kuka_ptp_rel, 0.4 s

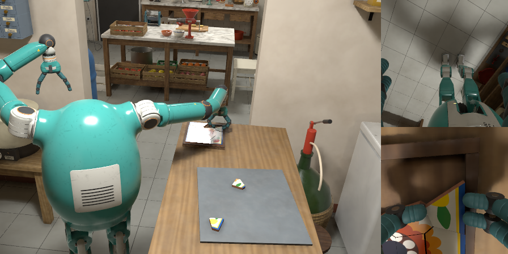R joints 30 76 -7 42 70 -91 80, 342 -743 24, -1 -2 -100, -43 -90 2, 38, tips 0 -28 130, 12 27 131, -12 27 131. L joints 100 51 -50 96 -75 115 -18, 420 128 314, 0 0 -100, 0 -100 0, 126, tips 0 75 145, 12 -74 147, -12 -74 147. Torso joints 485. Base. Camera -1354 58 993, 83 -31 -46, -32 -94 4

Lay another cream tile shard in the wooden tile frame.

R: PTP_REL {A1 -0.22, A2 -0.04, A3 0.07, A4 0.07, A5 0.07, A6 0.13, A7 0.01}
R: GRIP(43.0)
R: SET_thumb({thumb_x 0.0, thumb_y -10.6, thumb_z 3.3})
R: SET_index({index_x 0.0, index_y 9.3, index_z 2.4})
R: SET_middle({middle_x 0.0, middle_y 9.2, middle_z 2.3})
L: PTP_REL {A1 0.03, A2 -0.03, A3 -0.01, A4 -0.05, A5 -0.02, A6 0.01, A7 -0.01}
